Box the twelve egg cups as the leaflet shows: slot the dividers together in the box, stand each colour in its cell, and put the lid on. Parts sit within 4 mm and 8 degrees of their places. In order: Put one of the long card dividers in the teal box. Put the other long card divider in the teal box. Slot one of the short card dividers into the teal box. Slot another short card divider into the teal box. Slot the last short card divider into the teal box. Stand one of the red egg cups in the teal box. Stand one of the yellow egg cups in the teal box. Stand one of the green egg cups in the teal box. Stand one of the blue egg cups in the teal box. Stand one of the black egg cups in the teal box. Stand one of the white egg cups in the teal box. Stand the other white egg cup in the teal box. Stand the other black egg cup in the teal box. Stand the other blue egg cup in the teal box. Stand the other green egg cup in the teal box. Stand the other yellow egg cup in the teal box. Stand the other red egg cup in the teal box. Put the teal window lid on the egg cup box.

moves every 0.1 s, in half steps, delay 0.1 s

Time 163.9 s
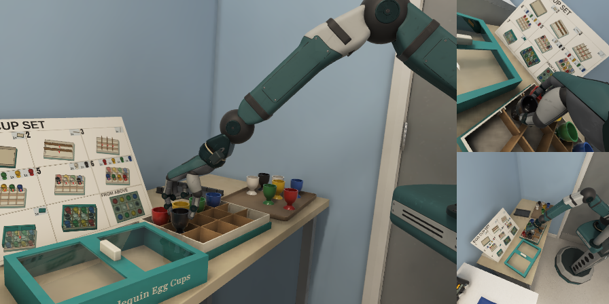C509 R478570446497600493406500534023t516520624i515572625m507545563e572460427

R502514500
R502508500
hold
hold
R500504500t500507499i501493499
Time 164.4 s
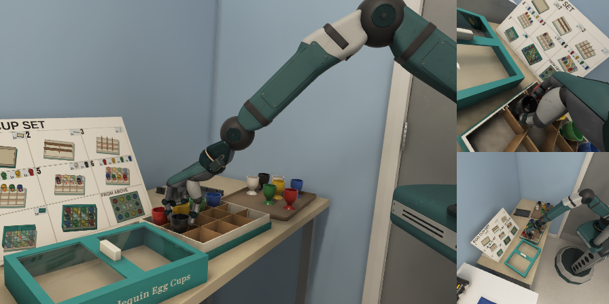C509 R478572446497600493406500534023t515520624i515572625m507545563e572461428

Rt500499500i500499500
Rt500498500i500502500
Rt500496500i500504500
Rt500494500i500507500m500499503
Rt500495500m500499506
R500498502t500498500i500503500
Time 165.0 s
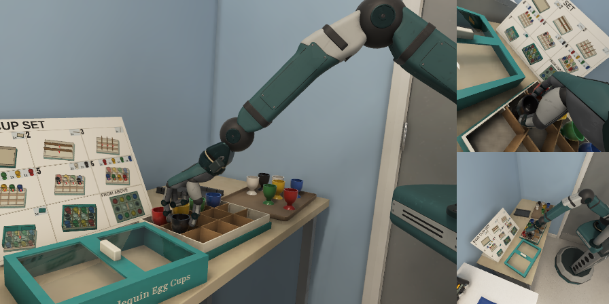C509 R478572446497600493406500534029t515516624i515576625m507544563e572461428

Rm500500506
R500492500m500500506
R502480498
R503468505
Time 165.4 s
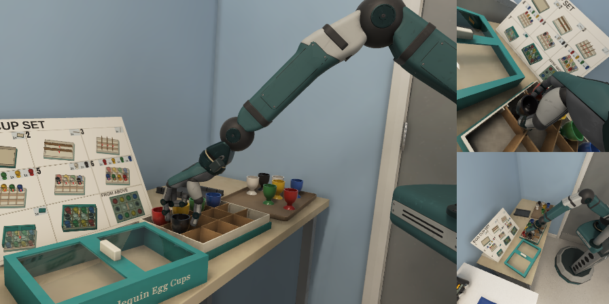C509 R478572446497600493406500534032t515514624i515579625m507543571e572461428

R508460519502502500500
R515464542502504500500
R525480566502508498500
R533494585503512497500
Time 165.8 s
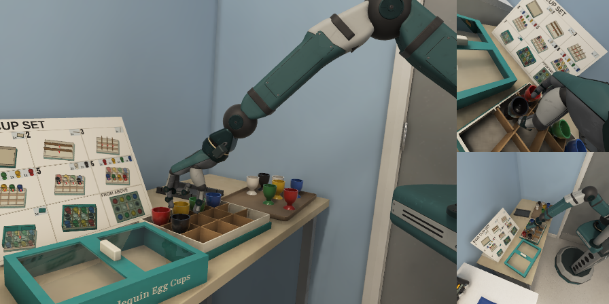C509 R480565450497600494406499535032t515514624i515579625m507543574e576456429

R539502594504512499500
R544500599504512499500
R549498602503514497500
R547496602503514497500
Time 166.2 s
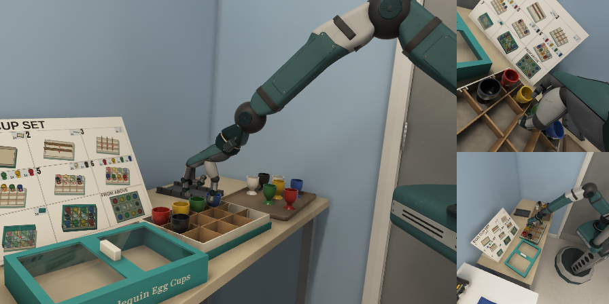C509 R488564469498600497410500543032t515514624i515579625m507543574e579455436

R546496605506512499500
R544498605506512499500
R545500603503512497500
R545500603503512497500
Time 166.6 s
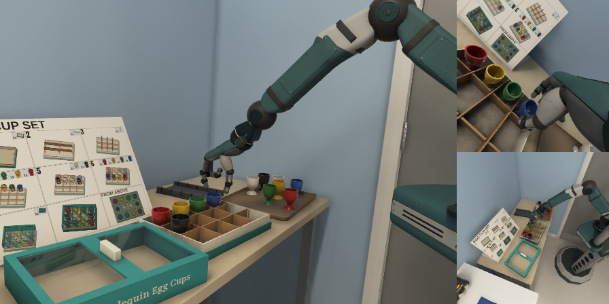C509 R499563494500600500415499553032t515514624i515579625m507543574e584456446

R543496603503512497500
R543498603503512497500
R545502603506512499500
R547506602505512497500
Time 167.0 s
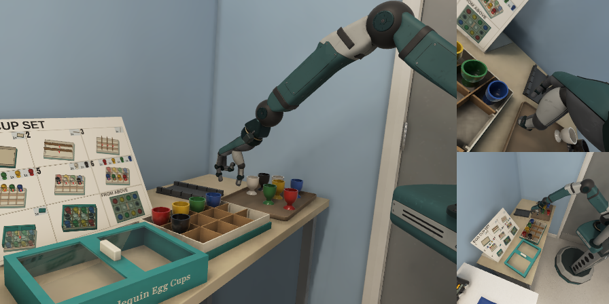C509 R507563515502600503420500561032t515514624i515579625m507543574e587459455

R549502602503510497500
R549500602503510497500
R548498604505510497500
R545500603503510497500
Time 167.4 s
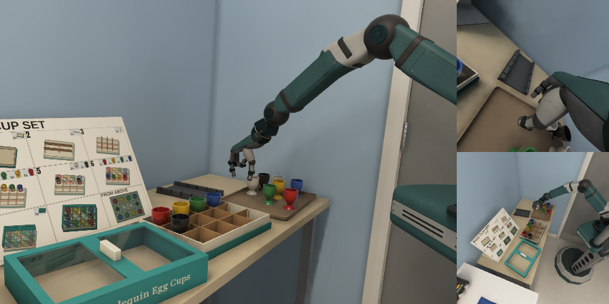C509 R516564534504600505425500566032t515514624i515579625m507543574e589463462

R540500598503508497500
R532500579503506497500
R524502552502504500500
R514502528502504500500
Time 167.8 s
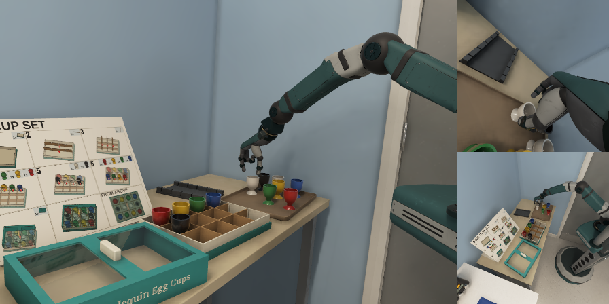C509 R525564555507600507429501571032t515514624i515579625m507543574e592472471

R507500513
hold
hold
hold
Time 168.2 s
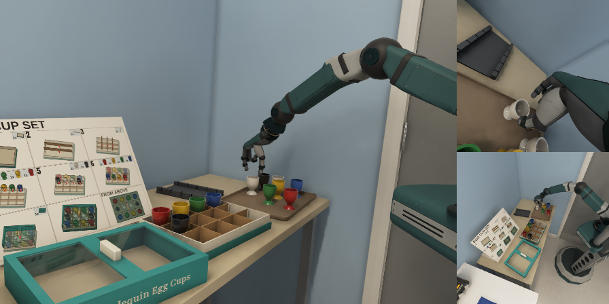C509 R526564558507599507430500572032t515514624i515579625m507543574e593473472

R500506500t500498500i500502500
R500516500
R500528500
R500534498
R500528498
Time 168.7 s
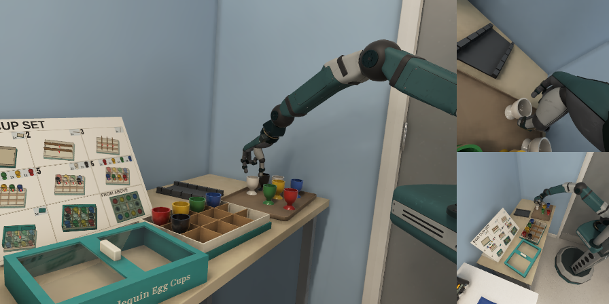C509 R526568558507599507430500572035t515512624i515581625m507543574e592476473

R502518500
R502510500
hold
hold
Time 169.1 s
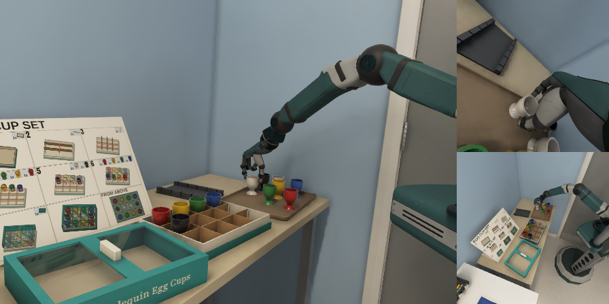C509 R526572558507599507430500572035t515512624i515581625m507543574e591477474

R500498500
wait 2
Rt500505500i500495500
hold
Rt500505500i500495500
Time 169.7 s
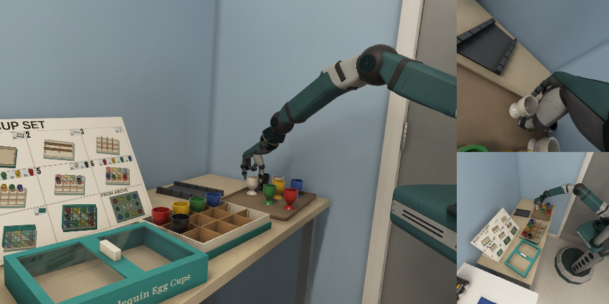C509 R526572558507599507430500572034t515513624i515580625m507543574e591477474

Rt500504500i500495500
Rt500504500i500494500
Rt500504500i500494500
Rt500504500i500497500
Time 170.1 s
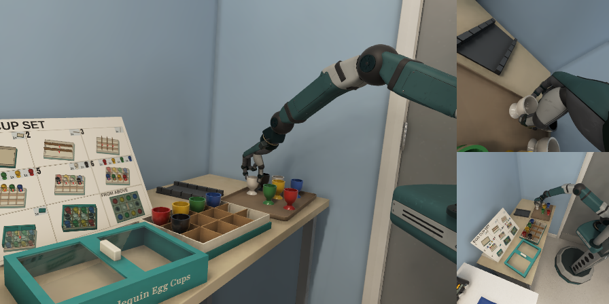C509 R526572558507599507430500572025t515519624i515574626m507543574e591477474

Ri501495499
Rt500509498i501491498m500500497
Rt501513497i502486497
R500494500i501488497m500500497
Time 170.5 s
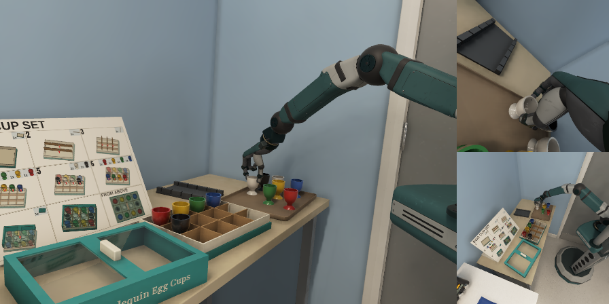C509 R526572558507599507430500572022t515520624i515571625m507543571e591477474

R500482500t501514497i501486497m500500497
R500460500t501513498m500500497
R502438502m500500497
R500432490500498500500
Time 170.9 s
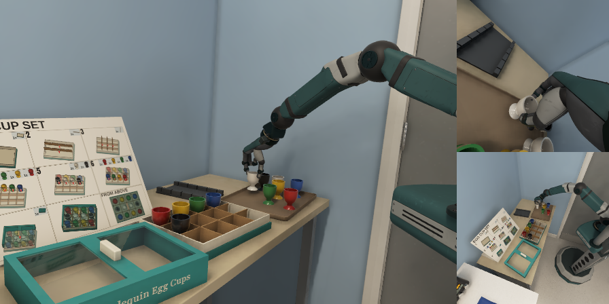C509 R526566558507599507430500572022t515520624i514571625m507544568e592475473

R493442471500496500500i502487497m500500497
R484460444500492500500
R474478420500488500500
R464494403500484498500t501514497m500501498
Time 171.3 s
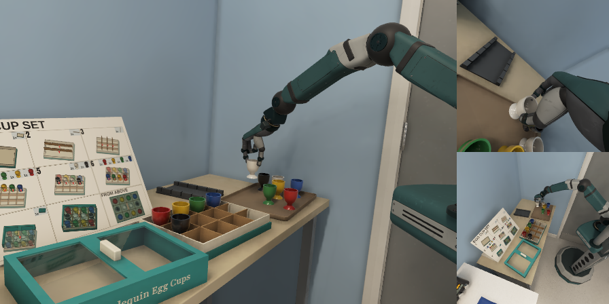C509 R523555547507599508426499568022t515520624i515571625m507544565e594463465

R459502397500484498500
R456504393500482500500
R456500393500482500500
R458498393498482500500
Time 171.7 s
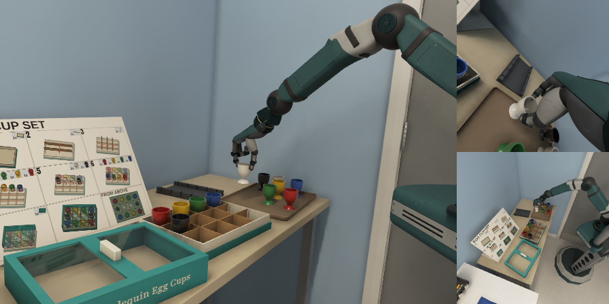C509 R514555525506599510418499557022t515520624i515571625m507545564e591455455

R459496390498482498500
R459498390498482500500
R459502390498480500500
R457504391500480500500
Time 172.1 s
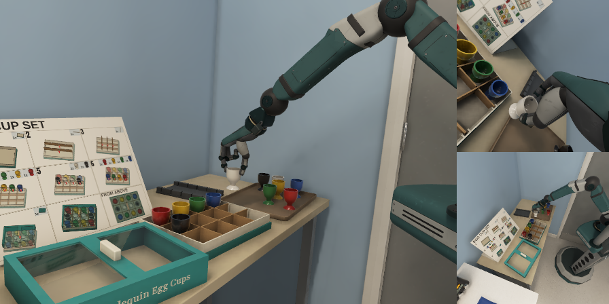C509 R507555505505599510412500547022t515520624i515571625m507545564e590452448

R453500390498480500500
R452498388498480500500
R454500387498480500500
R456502387498480500500
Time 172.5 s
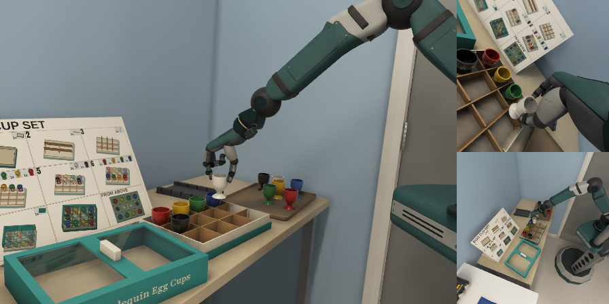C509 R498555482503599510406500533022t515520624i515571625m507545564e587449439

R459502390500480500500
R467500409500482500500
R476500440500488500500
R486498466
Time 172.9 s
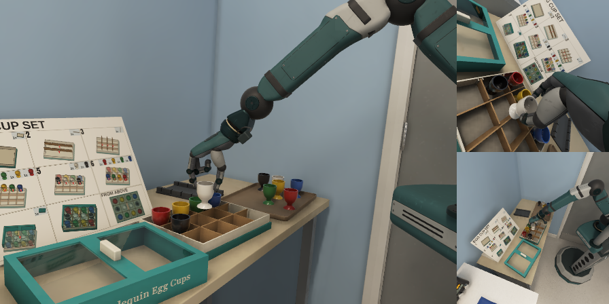C509 R489556460502599511402500519022t515520624i515571625m507545564e584449430

hold
R499498494
R500500498500500500500
hold
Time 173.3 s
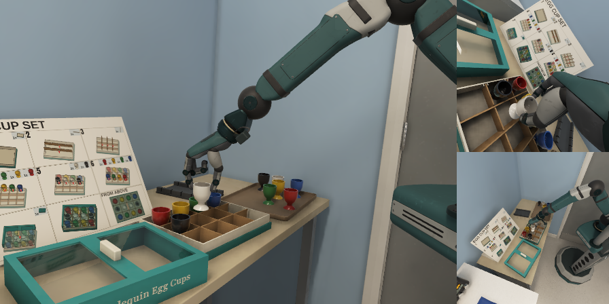C509 R489555459502599510402500519022t515520624i515571625m507545564e583449429

R500504500
R498512498
R498528500
R498546502
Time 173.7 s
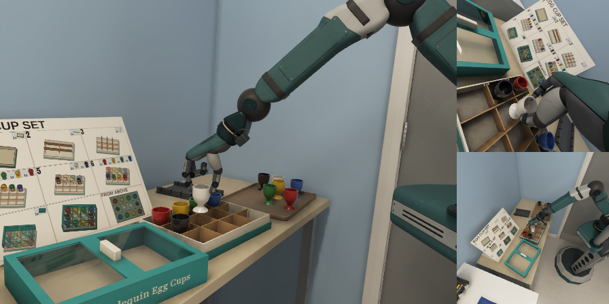C509 R488558458502599510402500518022t515520624i515571625m507545564e582451430

R498554500
R498552498
R500540498
R502528500
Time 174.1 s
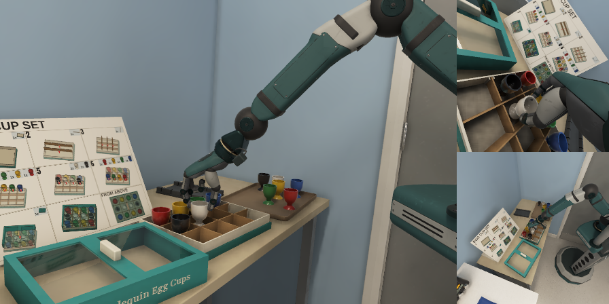C509 R488569459502599510402500518022t515520624i515571625m507545564e577456431

R502516500
R500510500
hold
hold
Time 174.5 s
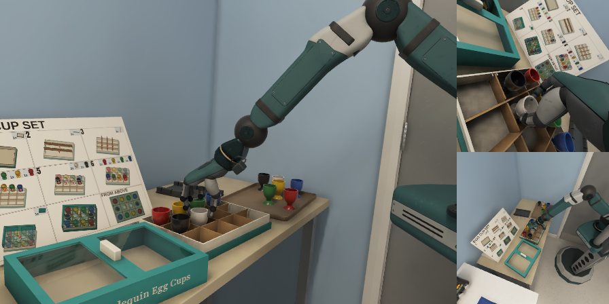C509 R488572458502599510402500518022t515520624i515571625m507545564e576457432

hold
Rt500507499i501493499
Rt500499500i500499500
Rt500498500i500502500
Rt500496500i500504500
Rt500492500i500510500m500499503
Rm500499506
Rt500496500i500505500
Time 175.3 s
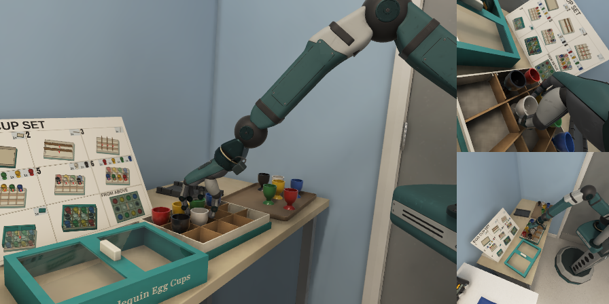C509 R488572458502599510402500518032t515514624i515578625m507544565e576457432

Rm500500506
R500494500t500501500m499500505
R500482502
R504468509500502500500
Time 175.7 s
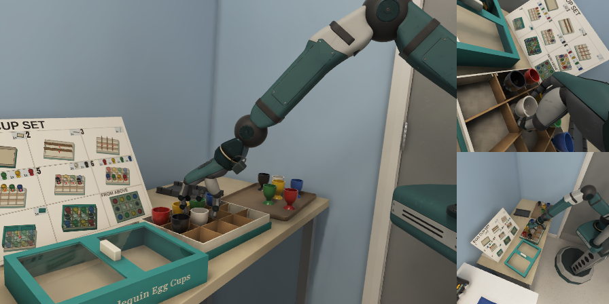C509 R488570459502599510402500518035t515512624i515581625m506543573e576456432

R511460520500504500500m500500501
R526468541498510500500
R541484567498518500500
R550496585496522501500
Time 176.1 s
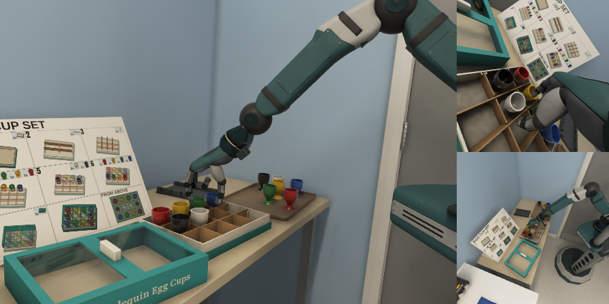C509 R492564465502600509403500524035t515512624i515581625m506543574e580453433

R553498593496524501500
R554498597496526501500
R557500598496526501500
R557500600498524500500
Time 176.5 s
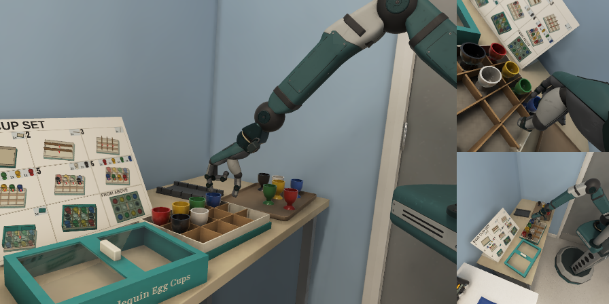C509 R504564487503600505410500544035t515512624i515581625m506543574e586451442

R557500600498524502500
R557500600498526502500
R557502600498526502500
R557502600498524500500
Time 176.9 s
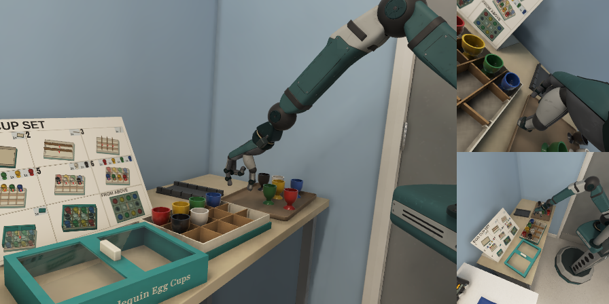C509 R516564507502600503420499560035t515512624i515581625m506543574e591452450

R557502600498524500500
R557500600498524502500
R557502598498524502500
R558500596498524502500
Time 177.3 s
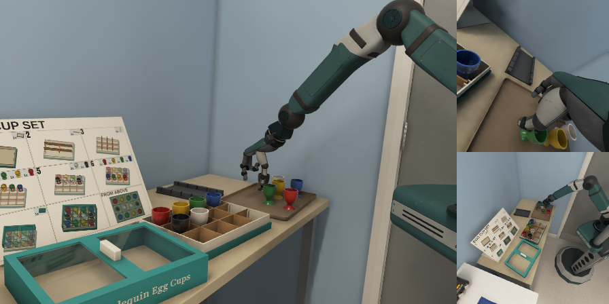C509 R526564526501600501430500572035t515512624i515581625m506543574e594455456

R558498596498524502500
R561498597498522502500
R562500597498522502500
R560500595499522504500
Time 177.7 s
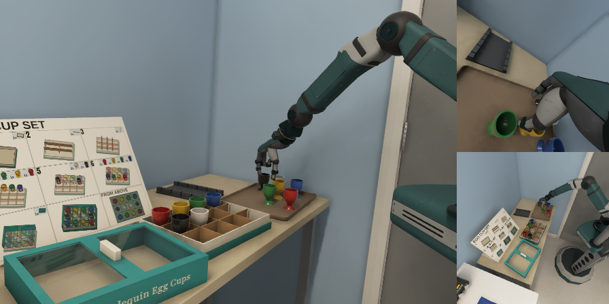C509 R539564548499600499446501584035t515512624i515581625m506543574e599461467

R553502593499520504500
R546502576500516502500
R535502556500510502500
R521500532500506500500
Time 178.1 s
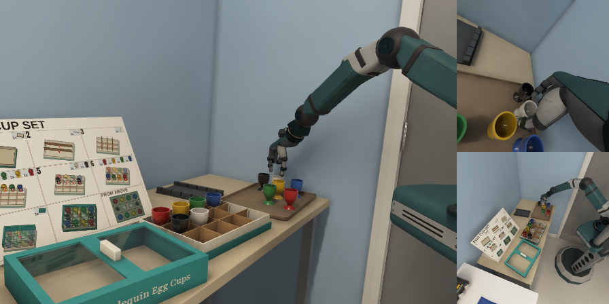C509 R548565563497600498456500590035t515512624i515581625m506543574e602466473

R511500512500502500500
hold
hold
hold
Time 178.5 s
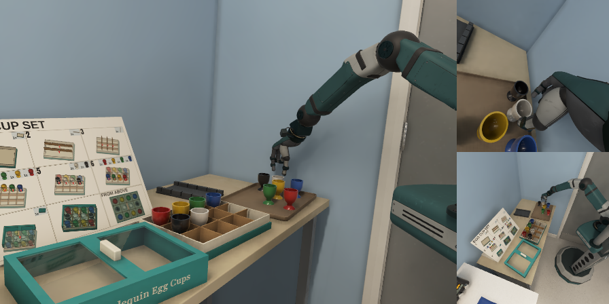C509 R550565566497600498457500590035t515512624i515581625m506543574e603468475

R500506502
R500514502
R500526502
R502534500
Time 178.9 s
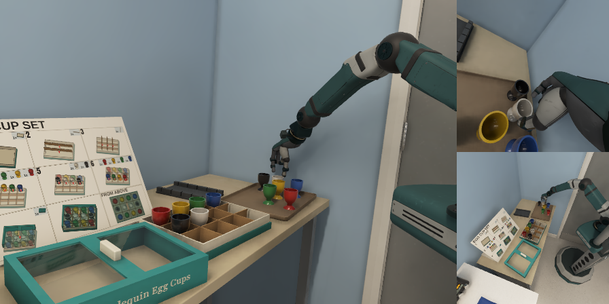C509 R550567566497600498457500590035t515512624i515581625m506543574e603469476

R502530500
R500518500
R500510500
hold
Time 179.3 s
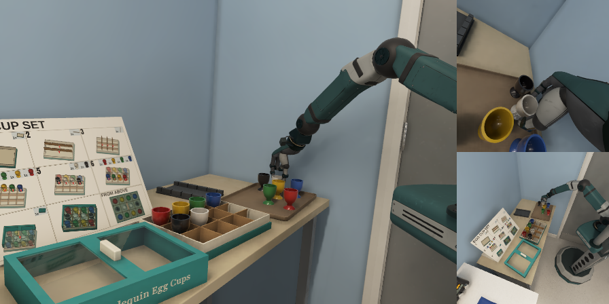C509 R550572566497600498457500590035t515512624i515581625m506543574e602472477

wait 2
Rt500505500i500495500
hold
Rt500505500i500495500
Rt500504500i500495500
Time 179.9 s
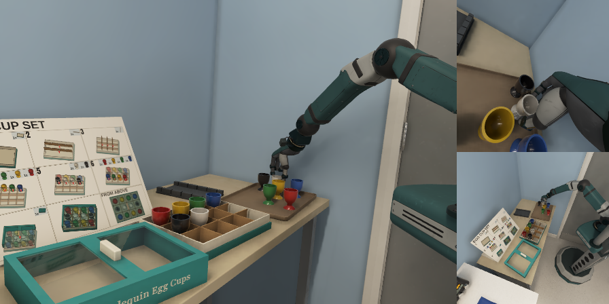C509 R550572566497600498457500590030t515515624i515578625m506543574e602472478

Rt500504500i500494500
Rt500504500i500494500
Rt500504500i500494500
Rt500502499i501496499
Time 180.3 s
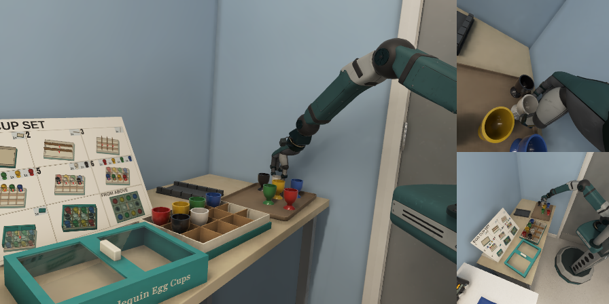C509 R550572566497600498457500590024t515519624i515573626m506543574e602472477

Rt500507499i501492498m500500498
Rt501512498i502488497m500500497
R500492500t501514498i501488498m500500497
R500480500i501488497m500500497
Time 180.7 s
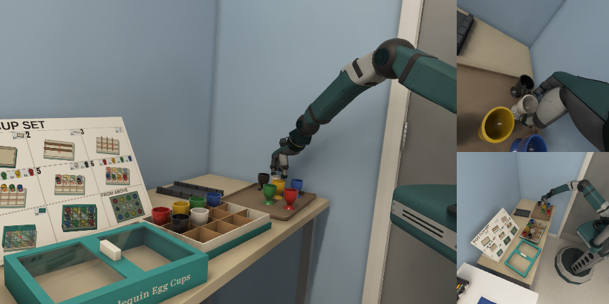C509 R550572566497600498457500590022t515520624i515571625m506543572e602472477

R502458498i501487497m500500497
R501434496m500500497
R495426487500498500500m500500497
R483438471500496500500
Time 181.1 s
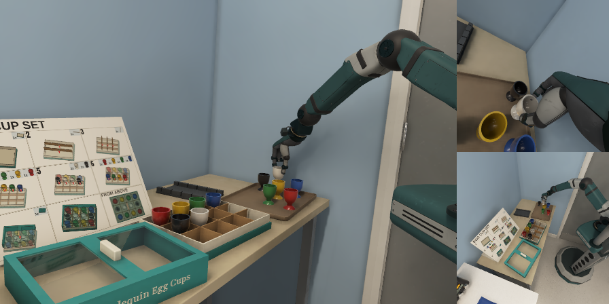C509 R550562566497600498457500590022t515520624i515571625m506543568e603467475

R468460450500492500500t501514497m500500497
R454480424500486500500
R444492406500484500500
R439496399500482500500m500501498
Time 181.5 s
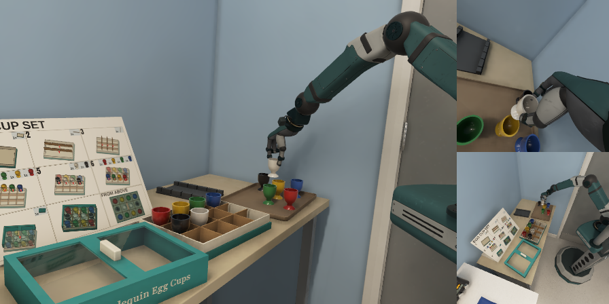C509 R541554550497600499449499586022t515520624i515571625m506543565e602456465

R439500399498482500500
R441502400498482498500
R441502402498482500500
R443502400500480500500
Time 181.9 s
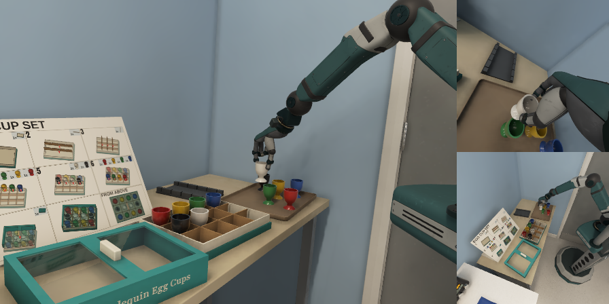C509 R530554532497600498439500579022t515520624i515571625m506544563e599452458

R445502400500480500500
R446502397500480500500
R446500395498480500500
R446498393498480500500
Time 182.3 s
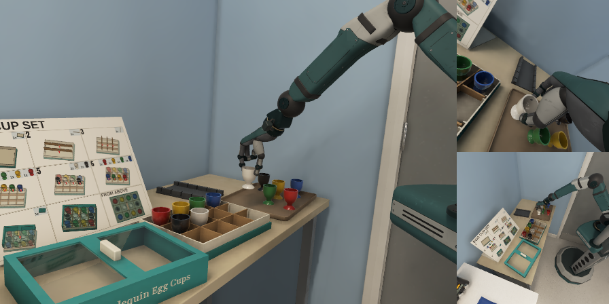C509 R517555508498600498427500568022t515520624i515571625m506544563e595448447

R446496393498478500500
R446498393500478500500
R444498396498478500500
R445500400498480500500
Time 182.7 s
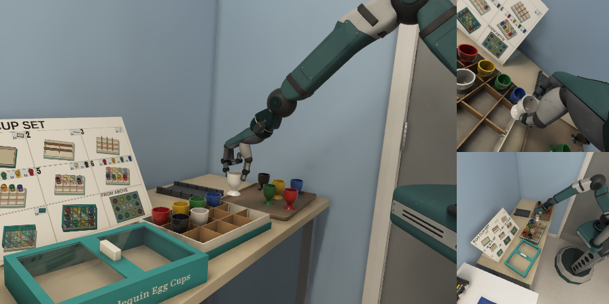C509 R508555488498600498418500557022t515520624i515571625m506544563e593446441

R453500418498484500500
R467500444500488500500
R480500467
R490500484
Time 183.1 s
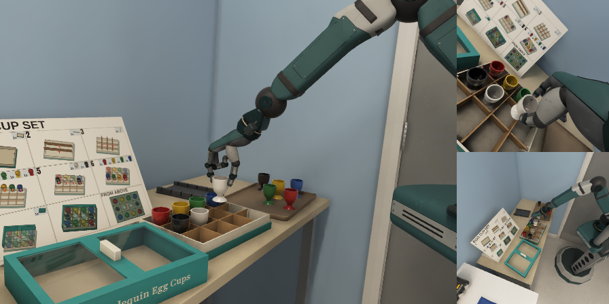C509 R499555474498600497412500547022t515520624i515571625m506544563e589446435

R497500495500500500500
R500500498500500500500
hold
R500504498
R498512498
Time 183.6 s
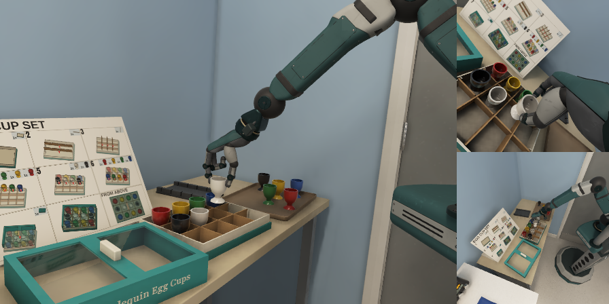C509 R499555473498600497412500547022t515520624i515571625m506544563e588447435

R498530498
R498548500
R500556500
R502554498
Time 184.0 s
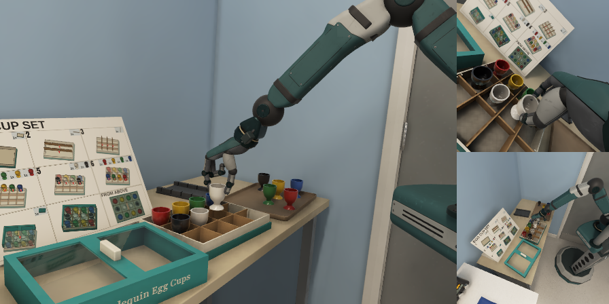C509 R498561472498600497412500547022t515520624i515571625m506544563e585450436

R502544498
R500530500
R500518502
R500510502
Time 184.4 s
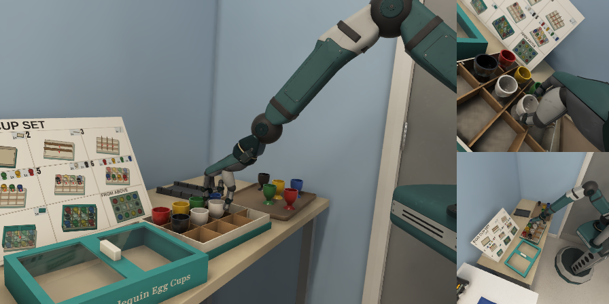C509 R498571472498600497412500547022t515520624i515571625m506544563e581454438

R500504500
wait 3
Rt500507499i501494499
Rt501500500i500499500
Rt500498500i500502500
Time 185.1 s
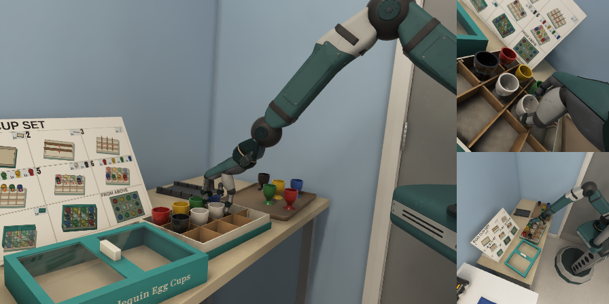C509 R498572472498600497412500547023t515520624i515572625m506544563e580455438

Rt500496500i500504500
Rt500494500i500507500m500499503
Rm500500506
Rt500498500m500500506
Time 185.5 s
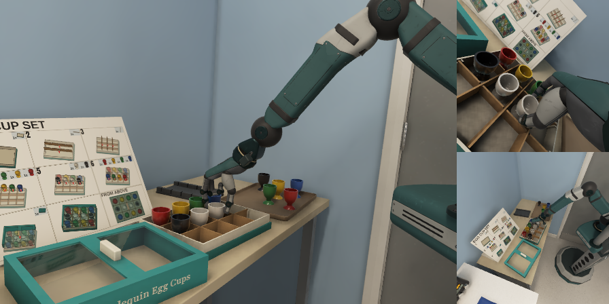C509 R498572472498600497412500547030t515515624i515577625m506544565e580455438

Rm500500506
R500494500m500500505
R500482502i501500500m500500504
R503468505
